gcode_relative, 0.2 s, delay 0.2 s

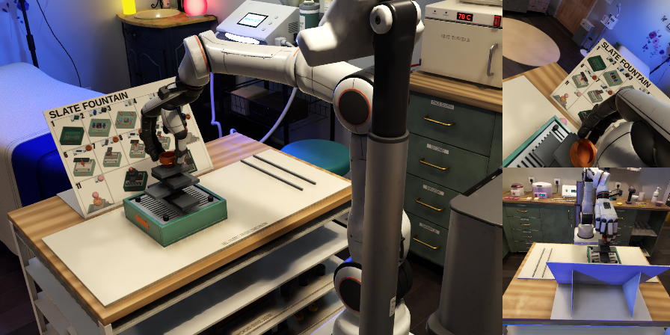R 620 71 189, -1 -1 -100, 99 16 -1, 49, tips 21 32 177, 34 101 178, 9 102 178, -14 57 94, -30 56 84. Base. Camera -447 727 740, 68 -59 -43, -67 -74 -5

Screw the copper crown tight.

G91 G1 X0.0 Y-0.4 Z0.1 A0.0 B0.1 C13.0 S48.5
